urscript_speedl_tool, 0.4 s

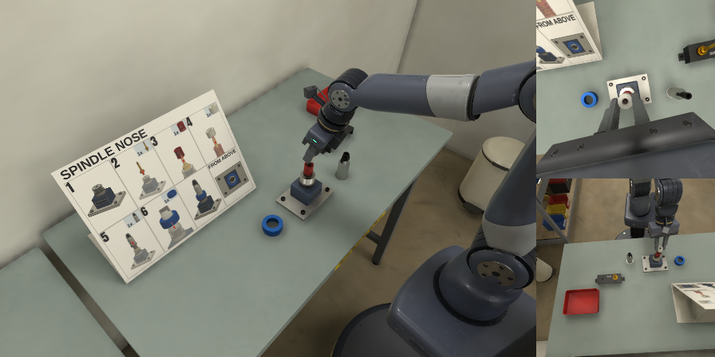R 109 631 670, -24 95 18, 60 0 80, 24. Base. Camera 800, 0 73 68, 100 0 0

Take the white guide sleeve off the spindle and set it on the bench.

speedl(in_tool([0.011, -0.001, -0.044, 0.00, 0.00, 0.00]), a=5)
rq_move(227)
set_base([0.000, 0.000, 0.000])
